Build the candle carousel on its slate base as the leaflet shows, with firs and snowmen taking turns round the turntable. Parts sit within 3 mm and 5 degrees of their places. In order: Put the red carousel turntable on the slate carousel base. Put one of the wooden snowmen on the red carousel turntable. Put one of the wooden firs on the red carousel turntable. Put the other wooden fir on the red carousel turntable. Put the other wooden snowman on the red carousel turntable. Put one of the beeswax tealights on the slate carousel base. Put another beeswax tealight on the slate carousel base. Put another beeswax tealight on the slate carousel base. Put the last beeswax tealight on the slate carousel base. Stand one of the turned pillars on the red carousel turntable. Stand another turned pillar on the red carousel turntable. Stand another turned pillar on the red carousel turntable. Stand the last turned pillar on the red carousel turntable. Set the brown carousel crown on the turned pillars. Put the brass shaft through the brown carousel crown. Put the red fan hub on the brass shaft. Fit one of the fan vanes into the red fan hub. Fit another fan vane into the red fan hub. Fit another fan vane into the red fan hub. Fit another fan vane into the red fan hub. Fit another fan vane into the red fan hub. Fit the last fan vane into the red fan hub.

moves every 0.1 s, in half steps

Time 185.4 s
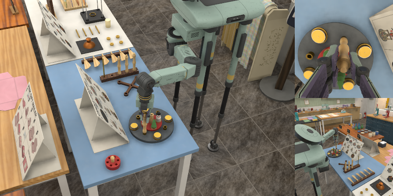C544 R502824544501600500401501515018e565789603

R500506500
R501508502
R500510500
R500512500
R499516498
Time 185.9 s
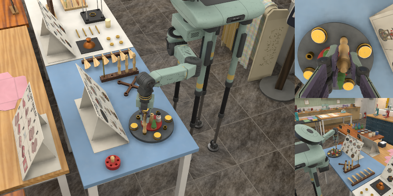C544 R502824544501600500401501515018e565789603

R499518498
R499520498
R499522498
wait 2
R499518498
R499516498
R500512500
R500508500
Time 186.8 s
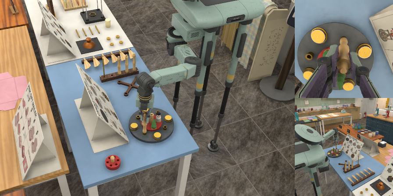C544 R502825544501600500401501515018e565789603

R500506500
R500502500
R500500500
R500498500
R500494500
R500492500
hold
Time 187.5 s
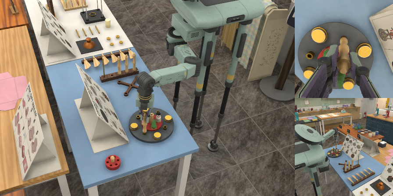C544 R502824544501600500401501515018e565788603

hold
hold
R500502500
R500504500
R500506500
R500508500
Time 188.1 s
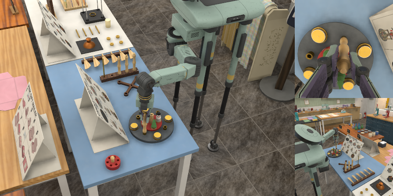C544 R502824544501600500401501515018e565788603

R500508500
R499508498
R499510498
R499514498
R500502500
hold
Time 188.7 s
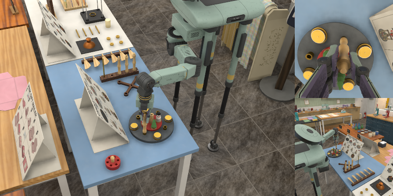C544 R502825544501600500401501515018e565789603

hold
hold
hold
hold
R498502501500500500526
hold
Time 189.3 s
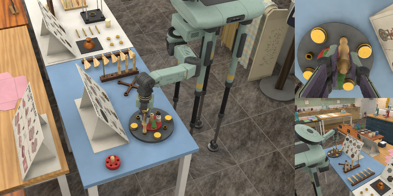C544 R501825544501600500401501515019e565789603

hold
hold
hold
hold
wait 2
R500494500
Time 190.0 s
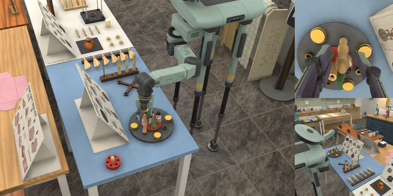C544 R501825544501600500401501515044e565789603

R500484500
R500474500
R500466500
R499462498
R501458497
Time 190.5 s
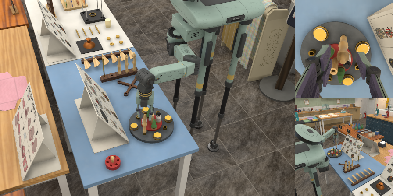C544 R501818544501600500401501515044e563785604

R503458498
R502462499
R498470501
R498476501
R501486502
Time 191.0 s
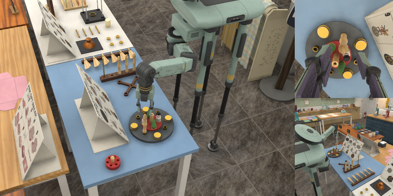C544 R501809544501600500401501515044e559781605

R501494502
hold
hold
R492496517500504500500
R483492537500510500500
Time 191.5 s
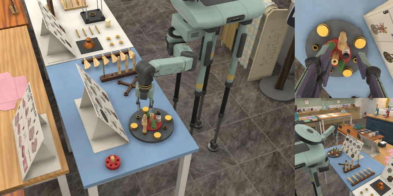C544 R500808546501600500402501517044e559781605

R476488558500514500500
R472488571501516502500
R468488580501518502500
R472490585501520502500
R472492589501520502500
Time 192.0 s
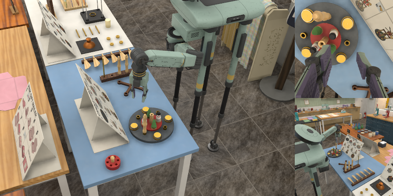C544 R494805563500600499405500531044e566779607

R475498590503520501500
R473500591502520499500
R474502588502520499500e502508496
R472502589503520501500
R470504591503520501500
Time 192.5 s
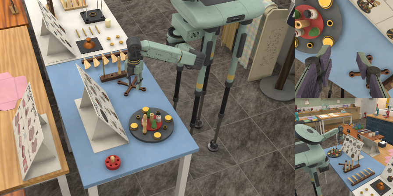C544 R487805589500600499413500549044e568779607

R469502589503520501500
R469502592503520501500
R469500592503520501500
R470502586500520500500
R473502587500520500500
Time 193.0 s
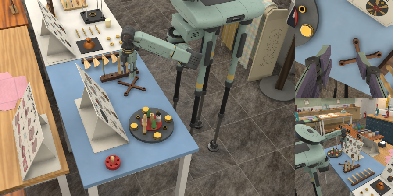C544 R480805610500600499422500562044e564778607

R475504590502520499500e472488504
R475502590503520501500e470486505
R474500588503520501500
R476500585500520500500
R475502587500520500500e450498499
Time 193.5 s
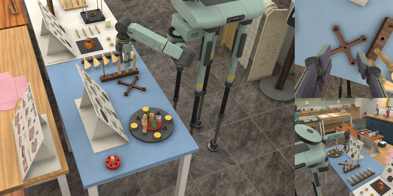C544 R474806633500600499434501575044e555775608

R475502590503520501500e443500501
R474502588503520501500
R476504585500520500500
R479506578500518500500
R481512567503516501500
